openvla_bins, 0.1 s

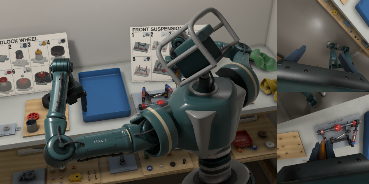R 186 -64 1901, 4 82 58, -99 11 -9, 20. L -252 85 1458, 4 81 58, 79 -38 49, 110. Base. Camera 1213, -3 -81 -58

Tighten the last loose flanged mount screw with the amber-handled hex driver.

128 128 128 129 163 154 35 128 128 128 128 128 128 255 128 128 128
